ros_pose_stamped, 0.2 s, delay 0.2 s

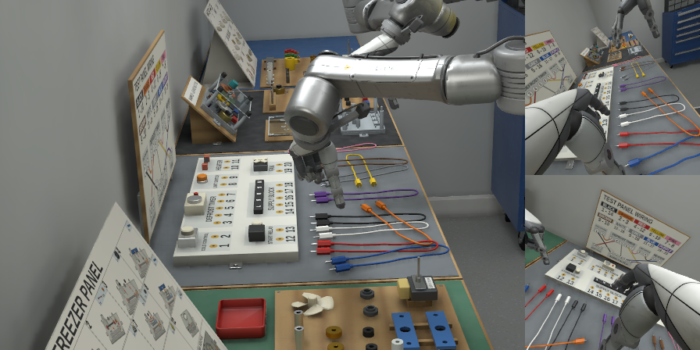R 505 68 236, 1 17 -99, 99 -10 0, 104, tips 9 -10 133, 25 112 135, 6 113 135, -11 113 131. L 594 330 153, -27 -10 -96, -34 94 -1, 74, tips 9 10 133, 16 -112 134, 6 -48 80, -11 -43 72. Base. Camera 665 1831 734, 3 -94 -34, -100 -2 -5
right_pose: {position: {x: 0.5048, y: 0.0678, z: 0.2362}, orientation: {x: -0.740, y: -0.667, z: -0.062, w: 0.057}}
right_gripper: {position: 0.1037}
right_thumb: {thumb_x: 0.0087, thumb_y: -0.0101, thumb_z: 0.1330}
right_index: {index_x: 0.0249, index_y: 0.1124, index_z: 0.1349}
right_middle: {middle_x: 0.0065, middle_y: 0.1128, middle_z: 0.1353}
right_ring: {ring_x: -0.0113, ring_y: 0.1133, ring_z: 0.1313}
left_pose: {position: {x: 0.5941, y: 0.3298, z: 0.1532}, orientation: {x: 0.170, y: -0.975, z: 0.029, w: 0.142}}
left_gripper: {position: 0.0738}
left_thumb: {thumb_x: 0.0087, thumb_y: 0.0101, thumb_z: 0.1330}
left_index: {index_x: 0.0164, index_y: -0.1122, index_z: 0.1340}
left_middle: {middle_x: 0.0065, middle_y: -0.0475, middle_z: 0.0802}
left_ring: {ring_x: -0.0106, ring_y: -0.0432, ring_z: 0.0715}
base: {forward: 0.0000, left: 0.0000, turn_left: 0.000}

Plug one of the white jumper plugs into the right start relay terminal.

right_pose: {position: {x: 0.5047, y: 0.0679, z: 0.2366}, orientation: {x: -0.740, y: -0.667, z: -0.062, w: 0.057}}
right_thumb: {thumb_x: 0.0088, thumb_y: -0.0099, thumb_z: 0.1331}
right_index: {index_x: 0.0249, index_y: 0.1122, index_z: 0.1349}
right_middle: {middle_x: 0.0065, middle_y: 0.1127, middle_z: 0.1354}
right_ring: {ring_x: -0.0114, ring_y: 0.1130, ring_z: 0.1314}
left_pose: {position: {x: 0.6037, y: 0.3341, z: 0.1515}, orientation: {x: 0.163, y: -0.978, z: 0.021, w: 0.131}}
left_gripper: {position: 0.0737}
left_thumb: {thumb_x: 0.0088, thumb_y: 0.0099, thumb_z: 0.1331}
left_index: {index_x: 0.0170, index_y: -0.1125, index_z: 0.1348}
left_middle: {middle_x: 0.0065, middle_y: -0.0475, middle_z: 0.0801}
left_ring: {ring_x: -0.0108, ring_y: -0.0431, ring_z: 0.0718}
